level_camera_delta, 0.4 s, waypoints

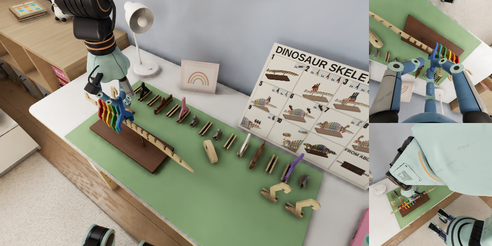R -170 384 393, 1 100 0, -81 0 58, 18, tips 0 -22 146, 12 7 148, -13 7 148. Base. Camera 600, 0 78 63, 100 0 0

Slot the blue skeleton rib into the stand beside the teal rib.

R498504503500501498485t500501500i497499499m503499499 B500500500
